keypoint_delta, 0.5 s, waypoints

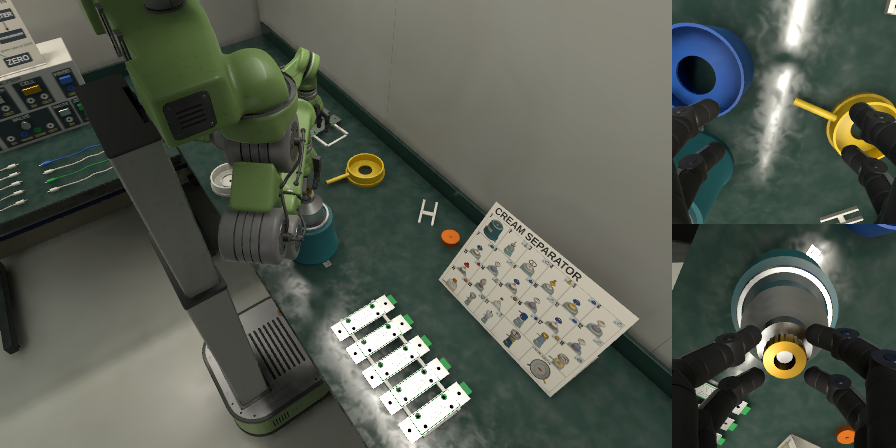R -106 880 861, 0 100 0, 37 0 93, 31, tips 18 -23 147, 18 24 147, -18 24 146, -18 -24 147. L -106 915 1153, -1 100 0, 72 0 70, 94, tips 18 55 147, 18 -55 147, -18 -55 146, -18 55 146. Base. Camera 1919, -2 77 64, 100 2 0

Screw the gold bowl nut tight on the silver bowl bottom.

R500500499555500511446501490t500499500i500499500m500500500r500499499 L500500500503500503497500497t500500500m500500500r500501500 B500500500
